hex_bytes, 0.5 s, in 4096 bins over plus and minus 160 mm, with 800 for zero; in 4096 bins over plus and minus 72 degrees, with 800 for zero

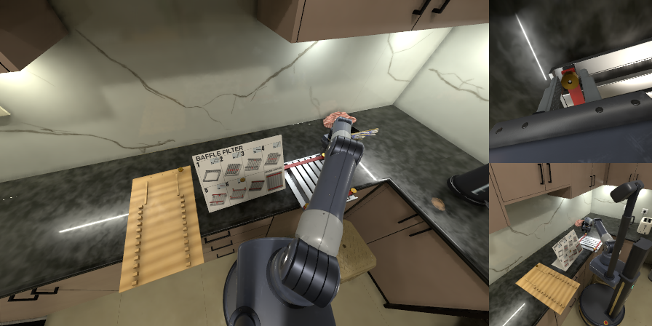R 477 732 641, 0 100 0, 30 0 -95, 33. Base. Head 0 52. Camera 787, 0 78 62, 100 0 0

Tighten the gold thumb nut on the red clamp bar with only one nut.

80280580B8037FC1ABB27800800800800800
